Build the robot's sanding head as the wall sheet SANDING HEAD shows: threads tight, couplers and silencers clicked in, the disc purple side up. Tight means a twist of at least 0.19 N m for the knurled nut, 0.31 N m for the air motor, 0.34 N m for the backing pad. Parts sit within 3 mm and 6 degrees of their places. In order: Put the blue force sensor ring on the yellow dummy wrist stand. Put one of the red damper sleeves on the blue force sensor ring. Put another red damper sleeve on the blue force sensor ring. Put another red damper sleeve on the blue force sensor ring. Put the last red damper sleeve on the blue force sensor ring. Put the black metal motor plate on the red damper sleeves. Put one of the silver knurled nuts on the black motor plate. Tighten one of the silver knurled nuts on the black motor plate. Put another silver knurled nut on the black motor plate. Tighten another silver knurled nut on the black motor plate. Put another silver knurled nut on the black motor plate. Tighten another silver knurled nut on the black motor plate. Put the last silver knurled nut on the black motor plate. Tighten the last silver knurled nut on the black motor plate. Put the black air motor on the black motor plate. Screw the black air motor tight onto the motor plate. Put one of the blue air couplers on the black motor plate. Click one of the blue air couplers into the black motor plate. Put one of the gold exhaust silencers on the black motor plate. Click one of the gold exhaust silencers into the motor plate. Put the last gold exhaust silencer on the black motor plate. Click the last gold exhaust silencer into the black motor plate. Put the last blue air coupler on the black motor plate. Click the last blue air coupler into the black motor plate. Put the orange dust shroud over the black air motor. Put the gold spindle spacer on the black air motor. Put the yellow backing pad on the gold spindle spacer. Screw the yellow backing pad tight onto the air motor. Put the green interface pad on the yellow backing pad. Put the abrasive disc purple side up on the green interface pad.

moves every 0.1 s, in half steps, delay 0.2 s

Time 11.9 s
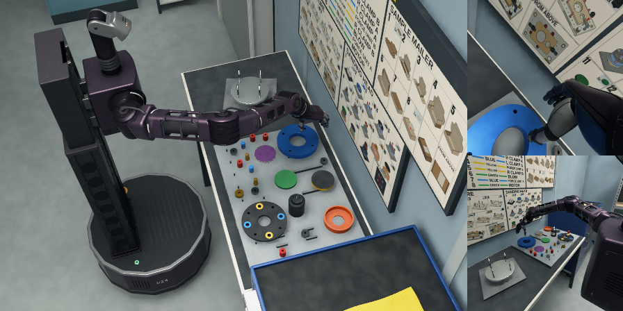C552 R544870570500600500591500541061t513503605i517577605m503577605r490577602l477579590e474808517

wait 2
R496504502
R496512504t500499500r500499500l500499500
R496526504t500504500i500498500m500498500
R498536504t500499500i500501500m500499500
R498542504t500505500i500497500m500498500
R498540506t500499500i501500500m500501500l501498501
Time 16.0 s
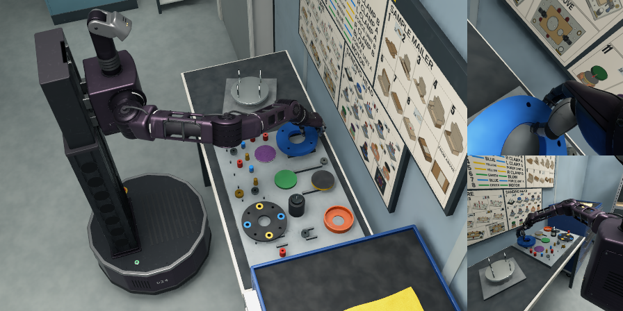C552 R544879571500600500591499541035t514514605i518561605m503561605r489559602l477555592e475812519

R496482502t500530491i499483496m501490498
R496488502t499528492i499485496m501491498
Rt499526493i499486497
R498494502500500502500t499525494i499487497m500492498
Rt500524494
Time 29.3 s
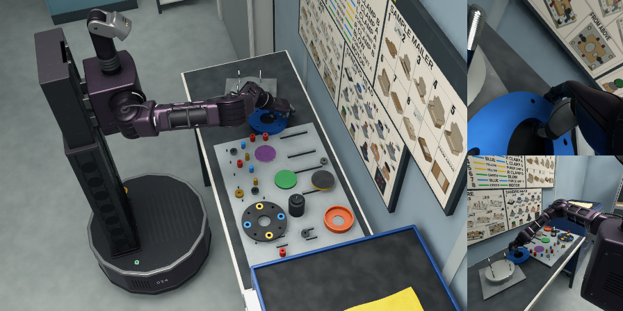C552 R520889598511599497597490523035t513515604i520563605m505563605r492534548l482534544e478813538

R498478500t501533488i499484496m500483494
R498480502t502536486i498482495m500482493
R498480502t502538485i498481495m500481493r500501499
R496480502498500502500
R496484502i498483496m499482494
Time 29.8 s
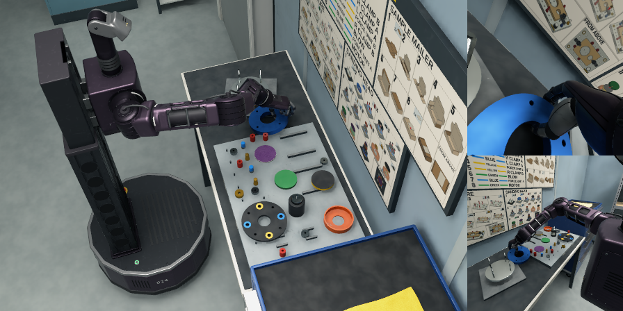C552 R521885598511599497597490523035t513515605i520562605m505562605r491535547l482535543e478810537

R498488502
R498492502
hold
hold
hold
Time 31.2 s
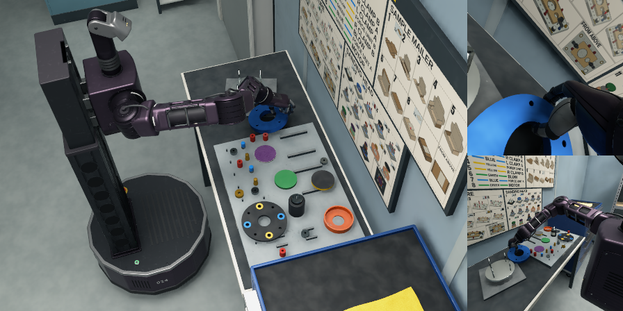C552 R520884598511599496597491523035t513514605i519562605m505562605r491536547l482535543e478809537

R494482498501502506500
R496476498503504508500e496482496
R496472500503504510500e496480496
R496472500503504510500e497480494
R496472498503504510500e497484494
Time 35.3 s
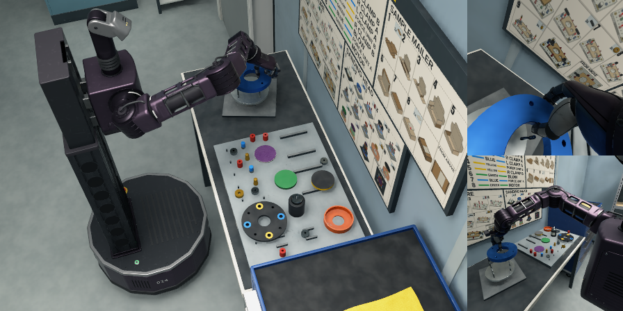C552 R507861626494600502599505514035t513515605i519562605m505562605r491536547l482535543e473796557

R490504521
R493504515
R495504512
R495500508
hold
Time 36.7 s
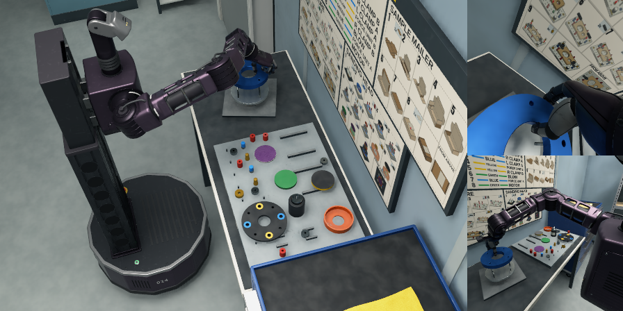C552 R505864632494600502599505514035t513515605i519562605m505562605r491536547l482535543e472798563

R498504500
R498504500
R498504500e498498506
R496506500
R496504502
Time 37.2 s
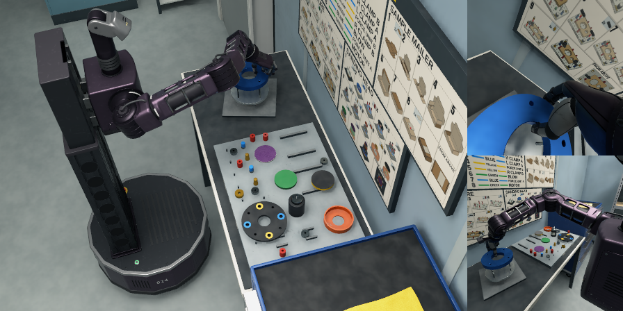C552 R505866632493600502599506515035t513515605i519562605m505562605r491536547l482535543e472799563

R498504502
R498502500
R498500500
R498500500
hold
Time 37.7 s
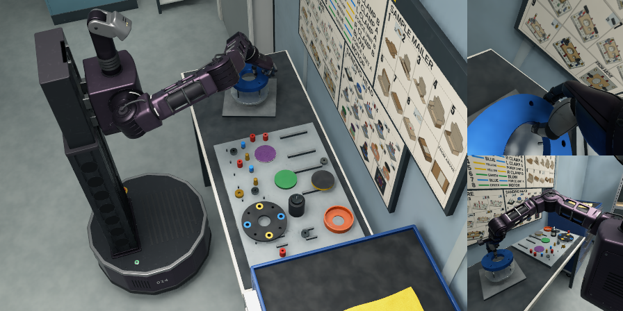C552 R505868632493600502599506515035t513515605i519562605m505562605r491536547l482535543e472800564

hold
hold
R496498500
R496500500
R496504500t503538484i499482495m500483495
R498508500
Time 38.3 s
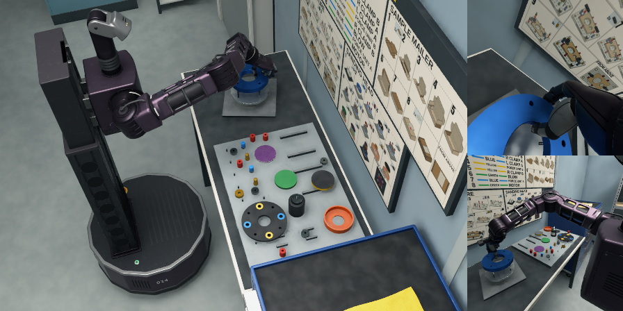C552 R505869632493600502599506515035t513515605i519562605m505562605r491536547l482535543e472800564

R498512500
R498516500
R498516500
R498518500
R498518500
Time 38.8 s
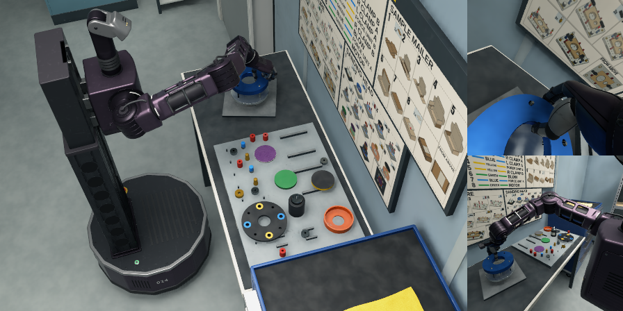C552 R505873632493600502599506515035t513515605i520562605m506562605r491536547l482535543e473803565

R498518498e506522499
R496516498e508526497
R496516498e506524497
R498512500e504518500
R498510500
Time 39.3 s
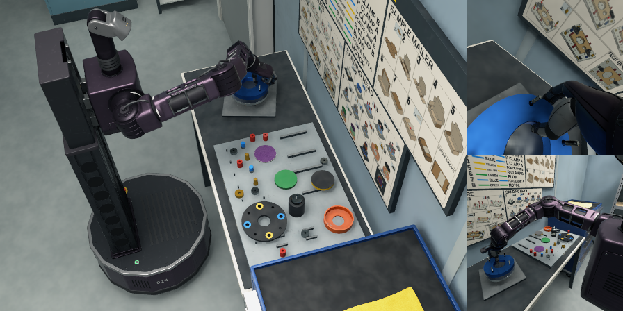C552 R505878631493600502599506514035t513515605i520562605m506563605r491536547l482535543e474807565

R498508500
R496508500
hold
R498498500
R498496500
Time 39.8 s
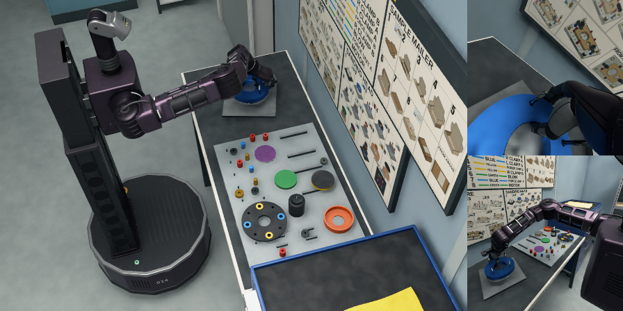C552 R505881632493600502599506514035t513515605i520562605m506563605r491536547l482535543e474810565

hold
hold
R498500500500500500500t501521495i499491498m499490498
Rt500501500i500499500m500499500
Rt500498500i500502500m500502500
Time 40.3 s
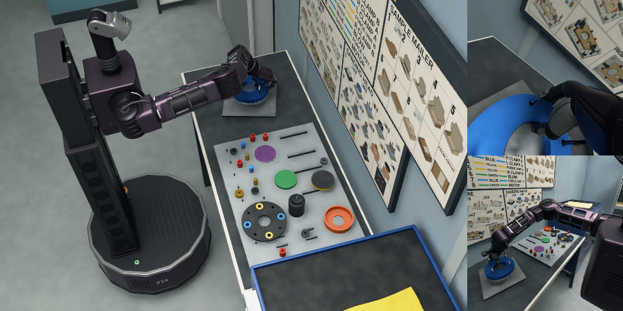C552 R505882632494600502599506514035t513515605i521563605m505563605r491536547l482535543e474810565

Rt500496500i500504500m500504500
Rt500489499i500510500m500510499r500500501l500500501
Rt500488499i499513500m500512499r500497503l501497503
Rt500494500i499506500m500506500r500498505l500499503
Rm500501500r500499503l501498503
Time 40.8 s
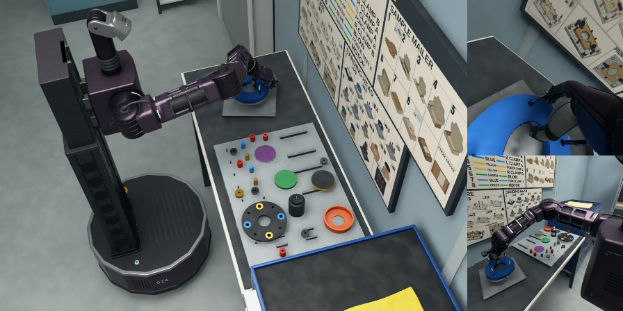C552 R505881631493600502599506515056t513504604i520573605m505573605r492535548l482534544e474810565

Rt500502500i500498500m500498500r500500502l500500504
Rr500500502
hold
Rt500501500r500500502l500500501
Rr500500502l500500501
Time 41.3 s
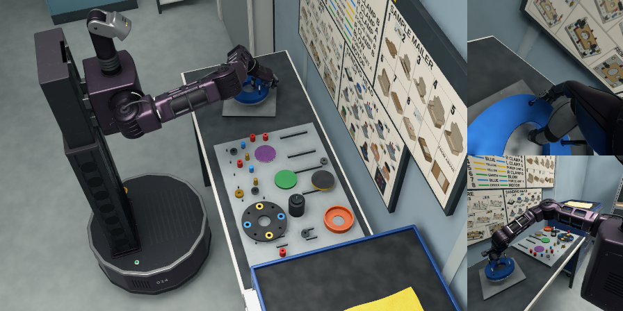C552 R505882631493600502599506515057t513505604i520574605m505574605r492533554l482533549e474810565

R498496502
R498490502r500500501
R498482500
R498466500
R498450500
R498436502
R498428500i500499500
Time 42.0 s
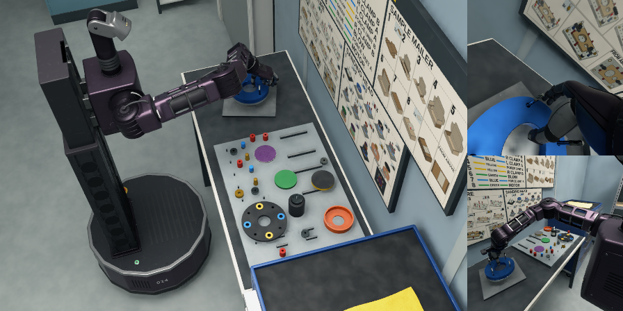C552 R505877631493600502599506514056t513505604i520574605m505574605r492533555l482533550e474807564

R499432488498504498500
R498446474498508498500t500502500
R500468452498516498500t500507500i500498500m500497500
R501486436498522496500t500503500i500497500
R502498426498526496500t500510500i500495500m500495500
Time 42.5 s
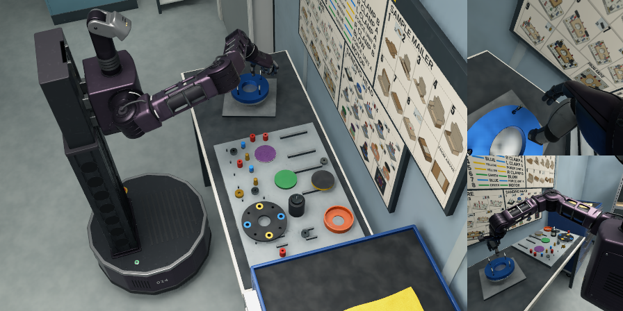C552 R505861628495600502599505511055t513506604i520573605m505573605r492533555l482533550e473798558

R500502422496526496500t499501500i500497500m500497500e497472458
R500504422496526496500t500506500i500497500m500497500e489458467
R498506424496524496500t500498500i500499500m500499500e489462469
R498512426498524498500t500498500e495480463
R496520427498522500500t500498500m500499500
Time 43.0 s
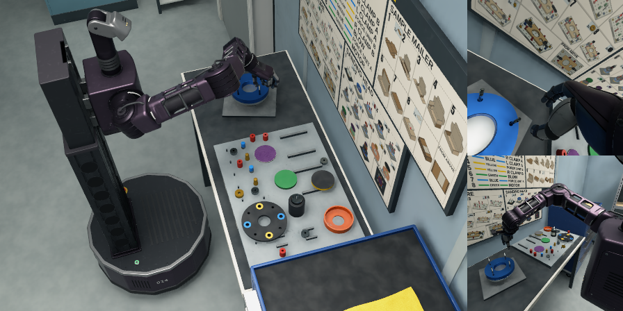C552 R506861609499600501599501489042t513514604i520568605m505568605r492533555l482533550e472790548

R496528427498520500500
R494532429498520500500t500501500i500499500
R494534429500520500500
R494532431500520500500
R495528437498518500500i500499500m500499500
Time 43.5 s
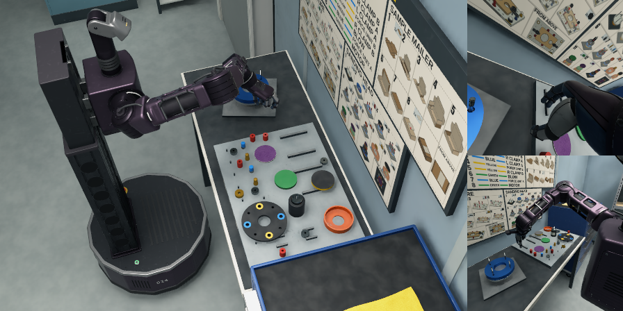C552 R505868590500600500595500470043t513512604i520567605m505567605r492533555l482533550e473791537

R496524448498514500500t500501500
R497520460500512500500i500499500
R497516468500510500500
R498510480
R497504488498504500500
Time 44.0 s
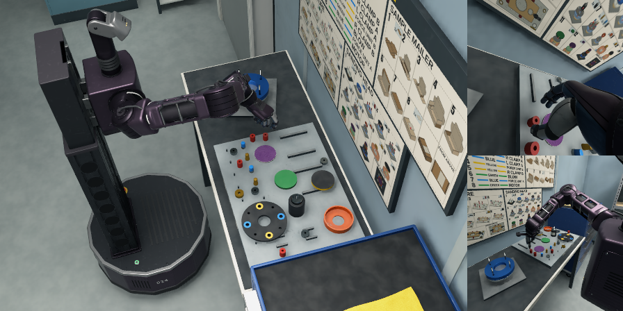C552 R504874576500600501591501458041t513513604i520566605m505566605r492533555l482533550e473794530

hold
R498500500
hold
hold
hold
R498504502
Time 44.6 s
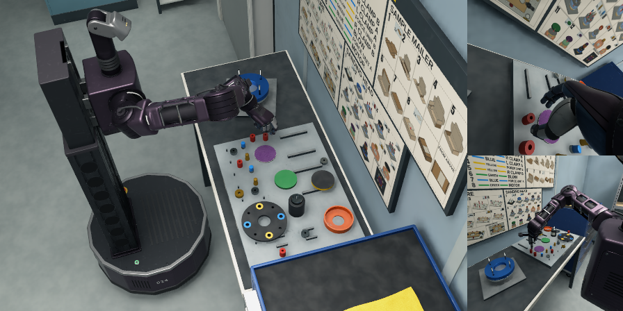C552 R504876573500600500589500455040t513513604i520566605m505566605r492533555l482533550e473795528

R498508502
R496518502
R496526504
R498530504
R498530504
R498526502
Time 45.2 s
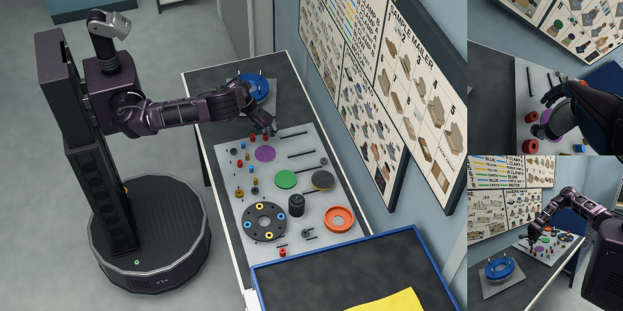C552 R504880574500600500589500455040t513513604i520566605m505566605r492533555l482533550e474798530

R498520502e503508508
R498512502
R498506502
hold
hold
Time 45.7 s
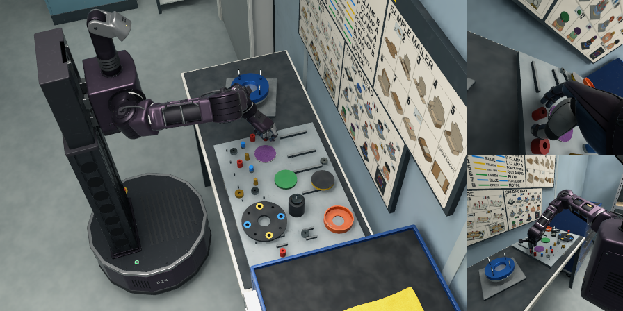C552 R503886574500600500589500455040t513513604i520566605m505566605r492533555l482533550e475801531

Rt500505500i500495500m500495500
hold
Ri500495500m500495500
Rt500504500i500495500m500495500
Rt500504500i500495500m500495500
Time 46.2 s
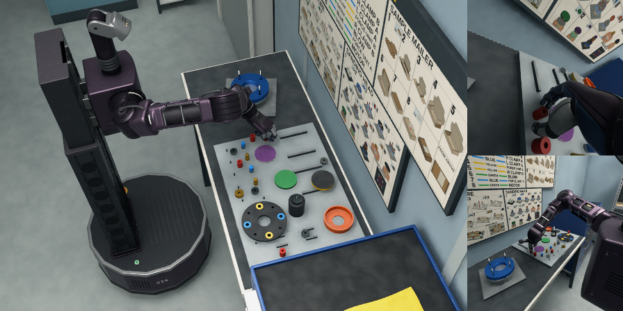C552 R503886574500600500589500455031t513517604i520561605m505561605r492533555l482533550e475801531

Ri500494500m500495500
Rt500504500i500494500m500495500
Rt499504500i500494500m500495500
Rt499504500i500494500m500495500
R498500502t500504500i500494500m500495500
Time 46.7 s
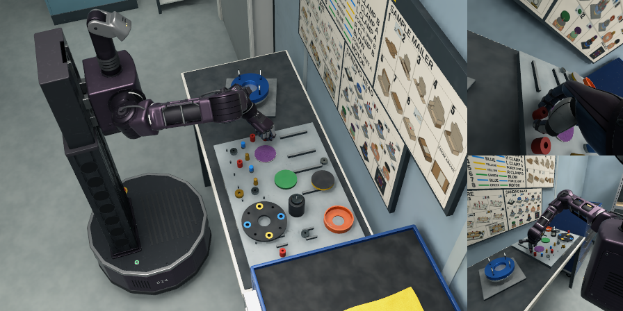C552 R503886574500600500589500455017t513523604i520552606m505553605r492533555l482533550e475801531

Rt501500500i500499500m500495500
Rt501505499i499497499m500498499
Rt501513496i499494497m500496497r500501499l501500499
Rt502521493i498490496m499493496r500500497l501500498
Rt502522492i498489496m499491496
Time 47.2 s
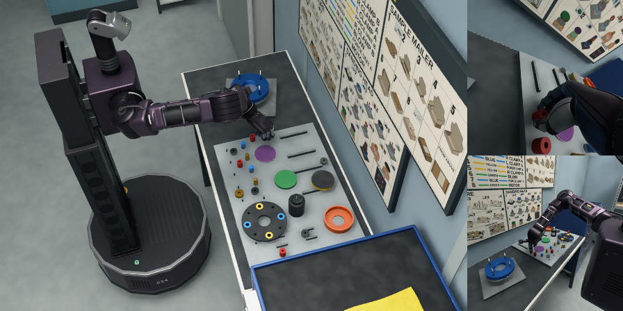C552 R503886574500600500589500455013t513524605i520549606m505550605r492534555l482533550e475801531

Rr500500498l500500498
R498494500m500490496r500500498l500500498
R498486500t502519493r500500498
R498472502m500490495r500500498l500500498
R500454504
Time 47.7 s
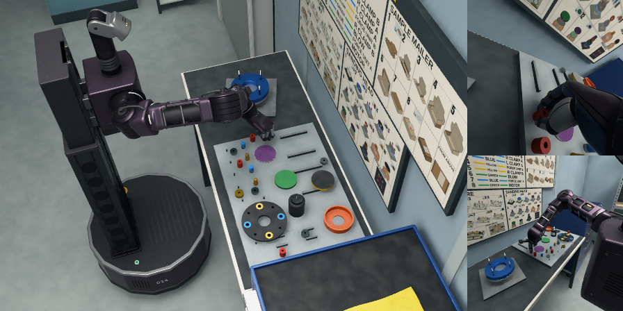C552 R503885574500600500589500455010t512526604i520548606m505550605r492534551l482533546e475800531

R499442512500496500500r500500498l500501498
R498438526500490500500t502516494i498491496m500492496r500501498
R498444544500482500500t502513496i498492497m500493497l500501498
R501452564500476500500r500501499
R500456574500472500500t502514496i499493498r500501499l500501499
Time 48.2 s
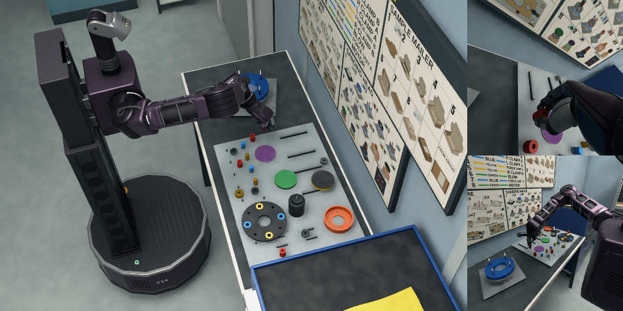C552 R504873577500600500591500459011t512526604i520548605m505550605r492534548l482534544e473794530

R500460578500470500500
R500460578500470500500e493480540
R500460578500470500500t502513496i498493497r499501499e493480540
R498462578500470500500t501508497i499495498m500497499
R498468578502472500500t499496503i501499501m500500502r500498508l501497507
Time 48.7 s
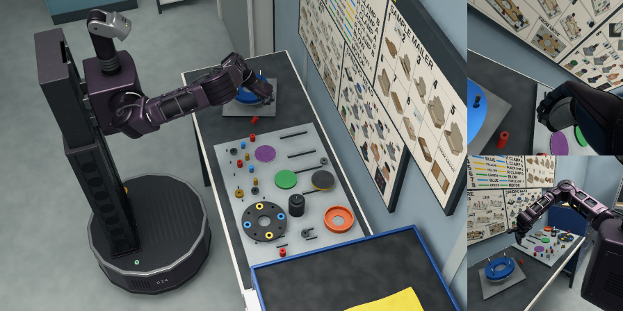C552 R504862598499600500599501486000t513536601i519543604m505544603r492535547l482535543e471788541

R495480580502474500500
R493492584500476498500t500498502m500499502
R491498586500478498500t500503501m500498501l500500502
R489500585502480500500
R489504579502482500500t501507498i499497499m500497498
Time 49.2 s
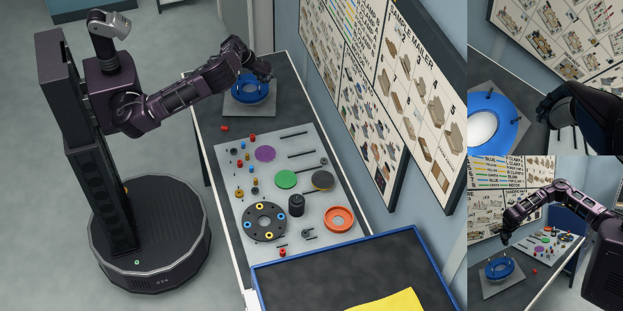C552 R504857618500600499600501509000t512533604i520542605m505543605r492533555l483532550e471789553

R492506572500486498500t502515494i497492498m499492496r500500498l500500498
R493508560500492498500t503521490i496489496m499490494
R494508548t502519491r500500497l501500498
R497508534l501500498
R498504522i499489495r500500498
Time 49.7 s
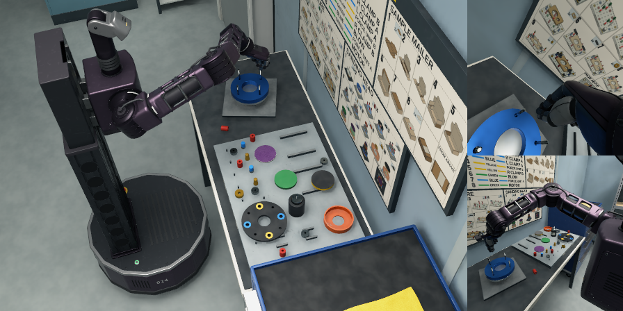C552 R502859635499600499598501519000t512538603i518542606m505540604r492533553l483532548e469794567

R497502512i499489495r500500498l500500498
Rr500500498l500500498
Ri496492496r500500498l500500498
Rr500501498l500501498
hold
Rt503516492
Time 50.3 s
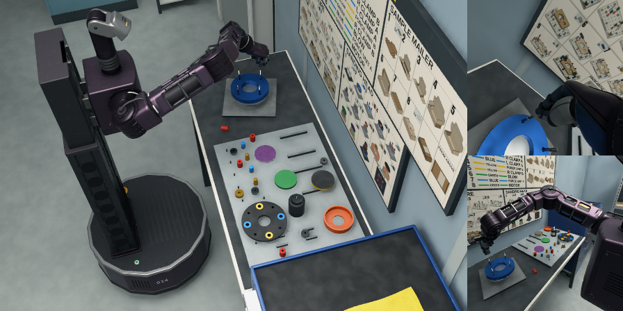C552 R502860638500600500598500518000t512539603i519541605m505540604r492533549l483533545e469795569

R499498494500502500500t502511495i499493497m500495497r500500501l500500501
R497498484500504500500t501499499i501502500m500503500r500500503l500500503
R497500466500510500500t500491501i501507500m500508501l500499506
R494502447500516500500t500491501i501509501m500508501r500500506
R493502433500520500500t500489502i501508500m500509501l500500503
R492504423500522500500t500493501i500505500m500507501r500500502
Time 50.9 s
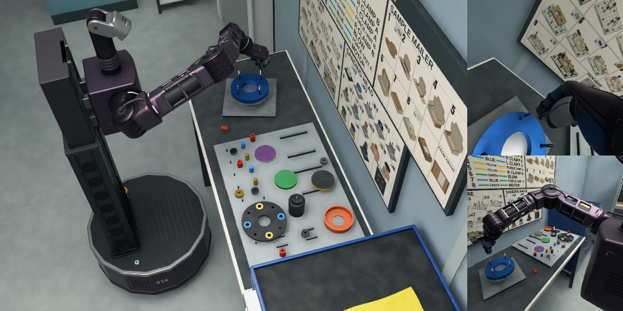C552 R502860633500600500599500514000t513534603i520546605m505545605r492534552l482533548e470793565

R493506419500524500500t500493500i500506499m500507500r500500501
R493506419500526500500
R492506421498524502500t500493500i500507500m500506500
R490508421498524502500m500505500e493474459
R488514423498522500500t500495500i500504500m500505500e493474465
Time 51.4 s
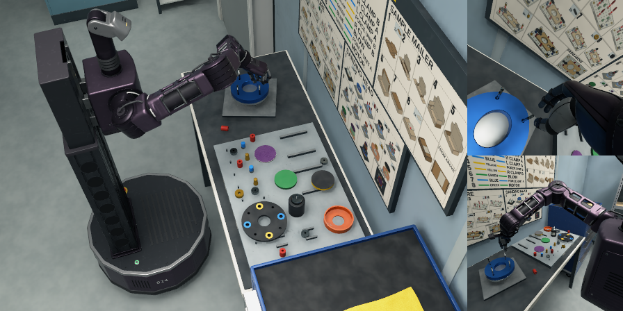C552 R501861616500600501600500495019t513524604i520556605m505555605r492534555l482533550e471790554

R486522425498522500500t500496500i500503500e497488464
R484528426500520500500m500502500e503502460
R484532426500520500500t500498500i500502500m500502500e503504460
R482532428498520500500e496494474
R482530432498520502500t500498500i500502500m500502500e496492480
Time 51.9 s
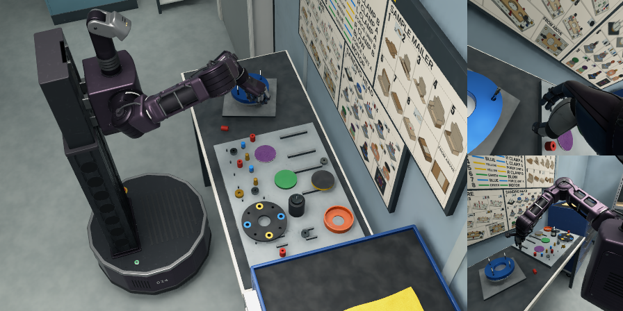C552 R497867594500600501597500475033t512517604i520562605m505562605r492534556l482533550e471787541

R483526438498518502500e498498476
R486522445500516500500e502504472
R488520455500514500500
R491514465498510500500
R492510477498506500500
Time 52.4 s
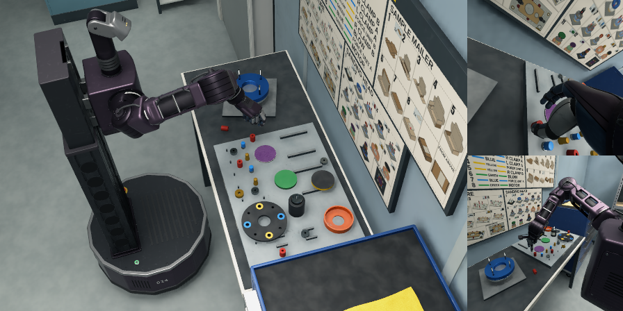C552 R494874578500600501591501460037t512515604i520564605m505564605r492534556l482533550e471787535

R495506488500504500500
R497502494
hold
hold
hold
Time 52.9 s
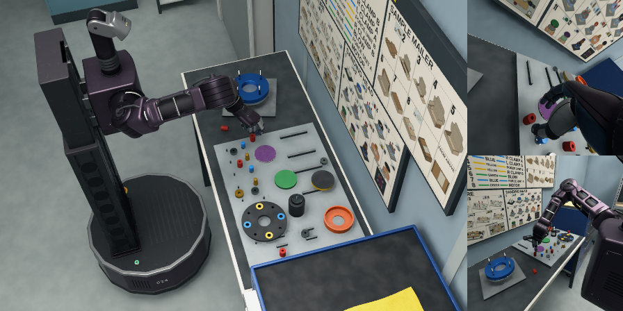C552 R492876573500600501590501456037t512515604i520564605m505564605r492534556l482533550e471788533

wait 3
R500500502
hold
hold
R498498502
hold
R498500502
R498506502
R498514502
R498522500
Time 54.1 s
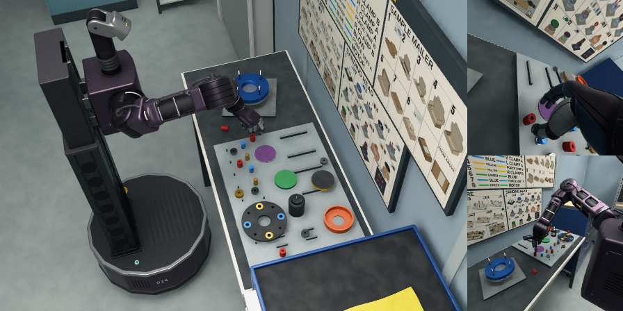C552 R493876573500600501590501456037t512515604i520564605m505564605r492534556l482533550e471788533

R498528500
R500530502
R498528502
R498522502
R498516502
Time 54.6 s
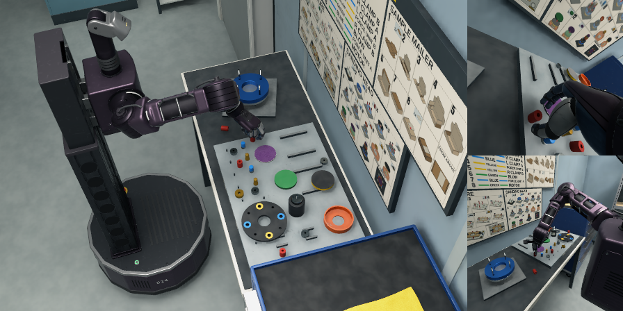C552 R493883573499600501590501456037t512515604i520564605m505564605r492534556l482533550e473793535

R498510502
R498506502
hold
hold
Rt500505500i500495500m500495500
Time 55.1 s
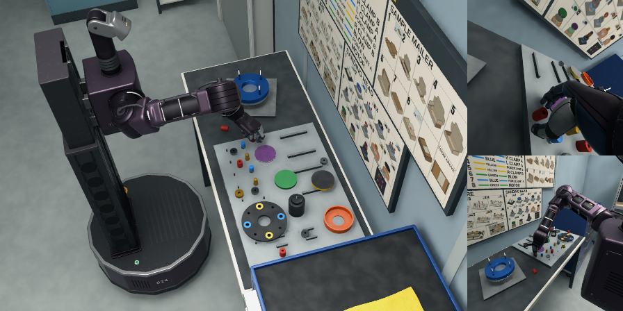C552 R493886573500600501590501456037t512515604i520564605m505564605r492534556l482533550e474795536

hold
Rt500505500i500495500m500495500
Rt500504500i500495500m500495500
Rt500504500i500495500m500495500
Rt500504500i500495500m500495500
Rt500504500i500495500m500495500
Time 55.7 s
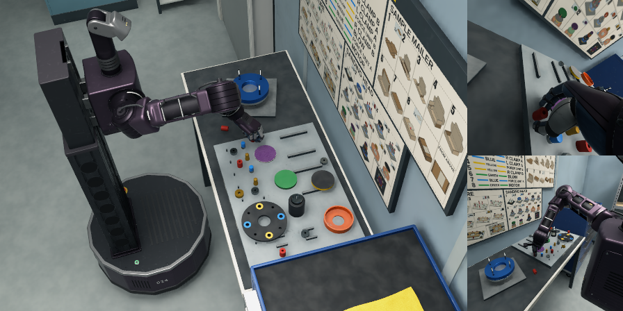C552 R493886573500600501590501456025t512520604i520558605m505558605r492534556l482533550e474795536

Rt500504500i500495500m500495500
Rt500504500i500495500m500495500
Rt500499500i500499500m500495500
Rt500502499i499498499m500499499
Rt501507498i499497499m500498499r500500499l500500499
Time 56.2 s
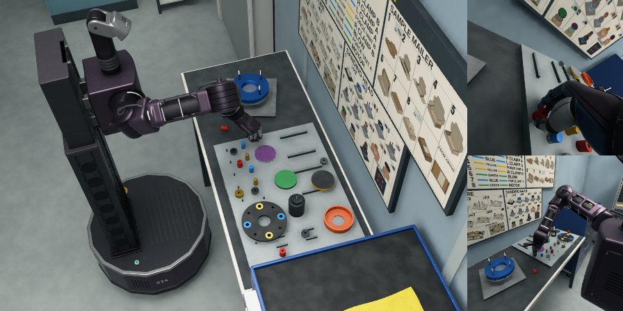C552 R493886573500600501590501456013t512525605i521551606m505550606r492534556l482533550e474795536

Rt501510498m500499499r500500497l500500498
Rt501507498
Rt500506499i499496499m500498499r500500497l500500498
Rl500500498
Rr500500498
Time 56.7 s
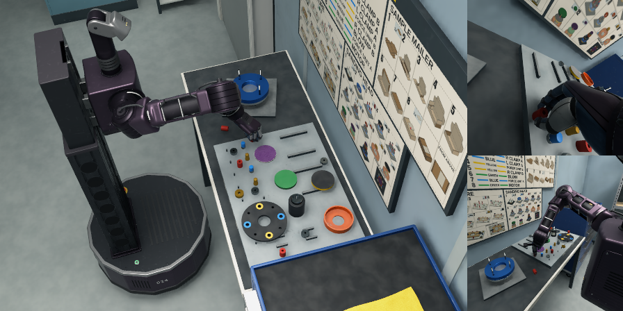C552 R493886573500600501590501456012t513526604i520551606m505550606r492534553l482533548e474795536

Rm500497499r500501498l500501498
R498498502
R498496502t501507498
R498494502
R498492500r499501499
